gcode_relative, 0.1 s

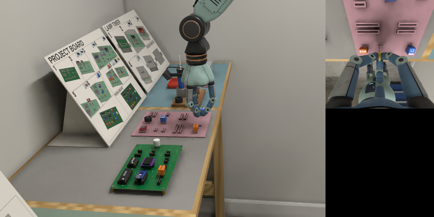R 427 -94 901, 0 0 -100, -60 -80 0, 3, tips 0 -10 146, 8 4 146, -8 5 145. Camera 397 1049 1354, 11 -93 -36, -99 -9 -8

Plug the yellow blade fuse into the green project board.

G91 G1 X2.6 Y8.6 Z4.1 A0.0 B0.0 C3.0 S0.0
